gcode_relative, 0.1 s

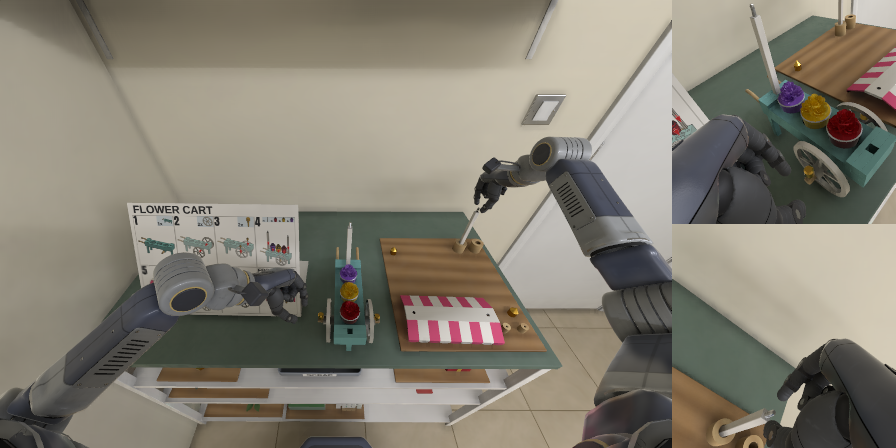R 663 -419 198, 0 0 -100, 100 0 0, 10, tips 15 30 124, 15 66 125, 6 43 74, -10 40 66, -21 39 59. L 374 81 137, -18 -36 -91, -90 43 0, 14, tips 15 -26 124, 15 -68 126, 7 -44 74, -10 -40 66, -22 -40 59. Base. Head 0 41. Camera 118 -1 607, 75 0 -66, 0 -100 0

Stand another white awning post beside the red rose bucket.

T1 G91 G1 X0.1 Y0.0 Z-6.2 A0.0 B0.0 C0.0 S8.0
T1 M100 (thumb) 0.1 4.0 -0.5
T1 M100 (index) 0.1 -1.6 -0.3
T1 M100 (middle) 0.0 -0.2 -0.9
T1 M100 (ring) -0.5 0.0 -1.4
T1 M100 (little) 0.5 0.0 -1.3
T2 G91 G1 X0.0 Y0.0 Z0.0 A0.0 B0.0 C0.0 S14.6
